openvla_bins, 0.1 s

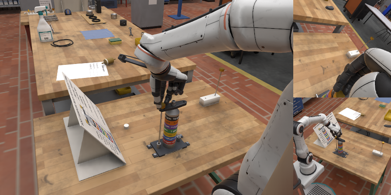R 57 18 831, -3 83 55, 49 -47 73, 14, tips 21 49 176, 33 81 177, 8 86 178, -14 61 79, -31 59 72. Base. Camera 725, 3 -84 -55

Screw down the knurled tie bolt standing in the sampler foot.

128 128 128 129 141 136 0 127 128 127 127 129 129 128 128 127 128 128 128 128 128 128 128 128 128
